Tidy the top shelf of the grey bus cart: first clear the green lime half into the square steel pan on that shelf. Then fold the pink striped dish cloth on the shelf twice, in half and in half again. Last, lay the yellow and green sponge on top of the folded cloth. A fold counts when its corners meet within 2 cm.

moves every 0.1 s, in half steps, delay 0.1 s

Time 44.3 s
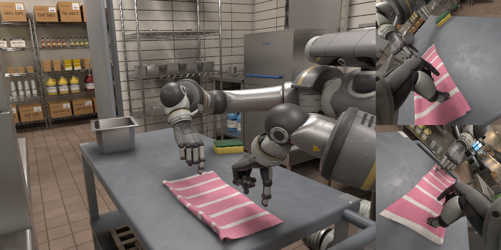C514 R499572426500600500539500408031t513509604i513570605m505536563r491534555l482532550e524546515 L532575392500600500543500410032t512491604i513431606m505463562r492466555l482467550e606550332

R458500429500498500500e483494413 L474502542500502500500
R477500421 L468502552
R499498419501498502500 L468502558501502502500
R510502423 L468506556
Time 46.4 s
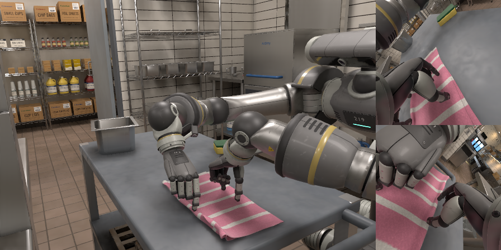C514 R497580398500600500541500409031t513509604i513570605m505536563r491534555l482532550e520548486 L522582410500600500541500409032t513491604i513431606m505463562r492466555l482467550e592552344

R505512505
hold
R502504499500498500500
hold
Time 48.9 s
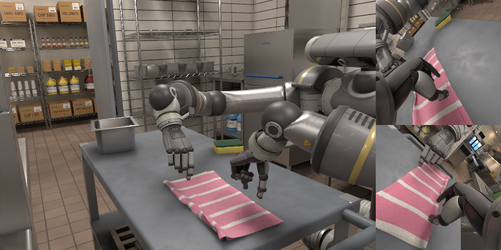C514 R495572420499600500538500408023t512515604i513564605m505536562r492534555l483532550e522545506 L533575397499600500544500410024t513486604i513436605m505463563r492467555l483467550e604551333

R569512564501504498500 L521502463499498498500
R576514558 L519504470
R572518553500502500500e537496575 L516508473
R549526534 L509518481
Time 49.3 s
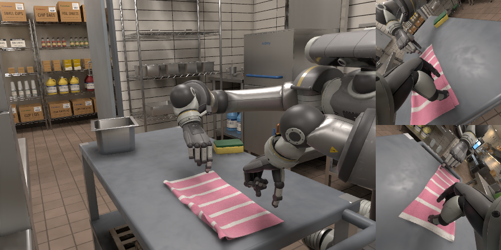C514 R509575435500600500536500407024t513514605i513564605m505537562r492534555l482532550e528547525 L538576389500600500545500411024t513486604i513436605m505463562r492466556l483467550e611550329

R525532516 L506526490
R508524506 L501522496
hold
R500498500
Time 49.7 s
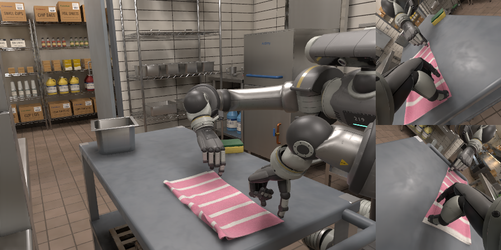C514 R516580440500600500536500407024t513514605i513564605m505537562r492534555l482532550e533547533 L540580386500600500545500411024t513486604i513436605m505463562r492466556l483467550e614552328

hold
hold
hold
R499504498 L498504501
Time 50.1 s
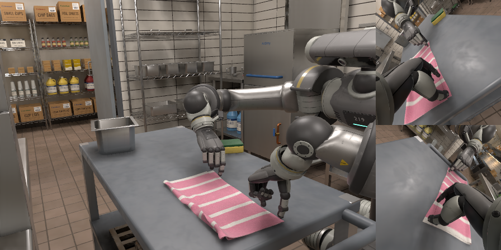C514 R516580440500600500536500407024t513514605i513564605m505537562r492534555l482532550e533547532 L540580386500600500545500411024t513486604i513436605m505463562r492466556l483467550e614552328

R497510497 L496510501500498500500
R497514497 L496514501
R499510498 L498510501
R500506500
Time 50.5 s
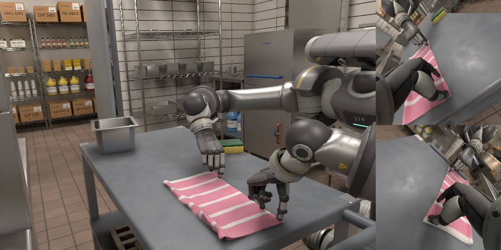C514 R516582439500600500536500407024t513514605i513564605m505537562r492534555l482532550e532548532 L539582386500600500546500411024t513486604i513436605m505463562r492466556l483467550e614553328

L500504500i499499500
hold
L500504500500500500500
Rt500504500i500499501 Lt500498500i500502500
R499504498t500507500i500496501 L499504502t500495500i500505500
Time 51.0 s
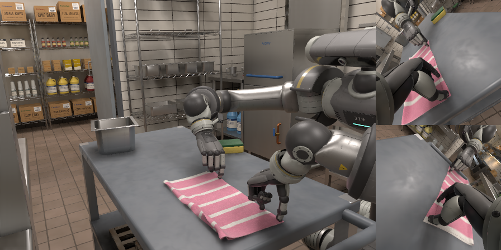C514 R516582439500600500536500407024t513514605i513564605m505537562r492534555l482532550e532548532 L539582386500600500546500411024t513486604i512436605m505463562r492466556l483467550e614553328

R501504496 L497504505
R502504493t500506500i500494500 L495504505t500495500i500505500
R502504493t500505500i500493500 L495504505t500496500i500505500
R502504493t500505500i500493500 L495504505t500496500i500505500
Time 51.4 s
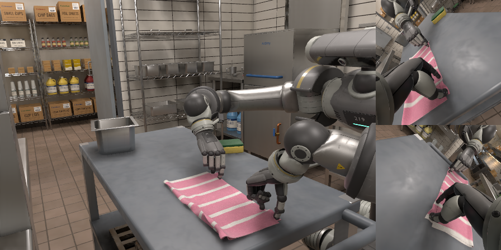C514 R516582438500600500536500407015t513521605i513559606m505537562r492534555l482532550e532548531 L539582387500600500546500411017t513482604i513441605m505463562r492466556l483467550e614554329

R503504495t500505500i500493500 L495504505t500496500i500505500
R501504496t500505500i501493500 L495504505t500496500i500505500
R500506494t500505500i501492500 L497504505t500496500i500505500
R500506494t500505500i501492500 L497504503t500496500i501505500
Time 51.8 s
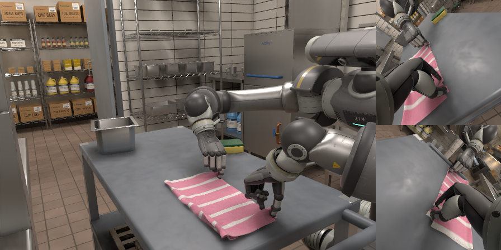C514 R517582437500600500536500407006t513526605i513552606m505537562r492534555l482532550e532549531 L538582389500600500546500411010t513478604i513447605m505463562r492466556l483467550e612554329

R503506495t500506500i501492499 L495504505t500496500i501505500
R503506495t500506500i501491498 L495504505t500496500i501505500
R503506495t500506500i501491498 L497504505t500496500i500505500
R502506493t500502499 L497504505t500495500i500505500
